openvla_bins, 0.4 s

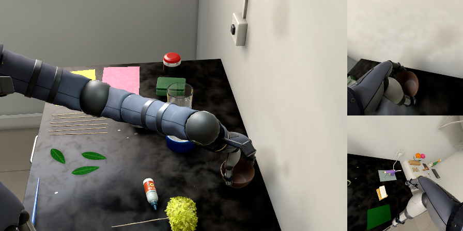R -205 169 520, 0 76 65, 78 41 -48, 96, tips 15 -12 123, 21 106 124, 4 106 125, -13 107 122, -28 104 102. L 166 139 1007, 13 82 56, -65 50 -58, 77, tips 16 -1 124, 21 -93 126, 4 -94 125, -13 -89 121, -28 -90 109. Camera 1569, 0 -76 -65

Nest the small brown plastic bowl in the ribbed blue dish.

128 128 128 128 128 128 255 128 128 128 128 128 128 128 128 128 128 128 128 128 128 128 110 83 115 128 156 152 167 128 128 128 128 128 128 128 128 128 128 128 128 128 128 128
